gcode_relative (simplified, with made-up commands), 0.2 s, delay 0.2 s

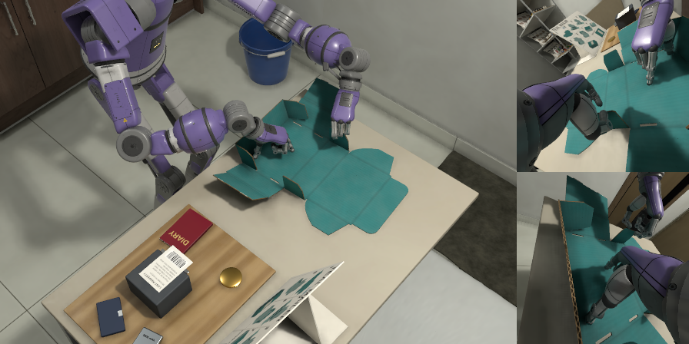R 495 -17 813, 2 0 -100, 66 75 1, 69, tips 15 -11 123, 15 102 125, 6 44 75, -10 40 66. L 630 115 865, 4 -9 -100, -37 93 -9, 5, tips 21 -34 103, 17 -65 108, 6 -43 74, -10 -41 66. Base. Camera 1220 -1007 2246, -39 49 -78, 80 60 -3

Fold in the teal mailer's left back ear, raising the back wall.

T1 G91 G1 X0.0 Y0.0 Z0.0 A0.0 B0.0 C0.0 S54.4
T2 G91 G1 X-0.9 Y-15.8 Z-11.9 A4.5 B1.8 C0.0 S12.9
T2 M100 (thumb) -1.2 1.8 0.8
